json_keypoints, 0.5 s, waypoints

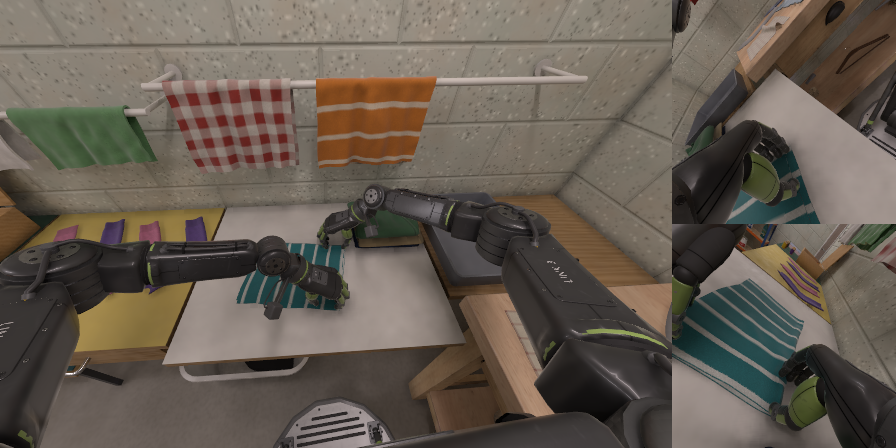R 566 -73 23, 1 5 -100, 21 98 6, 39, tips 15 20 124, 21 74 125, 4 74 125, -12 74 121, -27 76 110. L 377 -25 22, 7 -1 -100, 19 98 0, 39, tips 15 -20 124, 21 -74 126, 4 -74 125, -13 -74 121, -28 -77 109. Base. Head -8 45. Camera 105 -12 588, 70 -10 -71, -14 -99 0
{"right": {"points": [564.1, -79.6, 142.8, 559.5, -102.0, 21.4, 571.8, -44.0, 24.7], "thumb": [14.6, 19.7, 123.9], "index": [20.9, 73.7, 125.2], "middle": [3.5, 74.4, 125.1], "ring": [-12.3, 74.2, 121.4], "little": [-27.1, 76.3, 109.5]}, "left": {"points": [368.3, -24.1, 141.3, 382.2, 3.6, 21.7, 371.0, -54.4, 21.5], "thumb": [14.7, -19.7, 124.2], "index": [21.0, -73.9, 125.6], "middle": [3.9, -73.8, 125.4], "ring": [-12.8, -74.5, 121.4], "little": [-27.8, -77.0, 109.4]}, "base": [0.0, 0.0, 0.000], "head": [-0.139, 0.785]}

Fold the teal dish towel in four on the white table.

{"right": {"points": [565.0, -79.7, 136.8, 559.5, -102.1, 15.4, 571.8, -43.9, 18.7], "thumb": [14.8, 20.2, 124.0], "index": [20.9, 73.1, 125.1], "middle": [3.6, 73.5, 125.1], "ring": [-12.3, 74.3, 121.4], "little": [-27.1, 76.4, 109.5]}, "left": {"points": [368.3, -24.2, 135.3, 382.1, 3.1, 15.7, 371.1, -53.9, 15.5], "thumb": [14.8, -20.0, 124.2], "index": [21.0, -73.2, 125.6], "middle": [4.0, -72.8, 125.3], "ring": [-12.8, -74.2, 121.4], "little": [-27.5, -76.4, 109.2]}, "base": [0.0, 0.0, 0.001], "head": [-0.142, 0.786]}
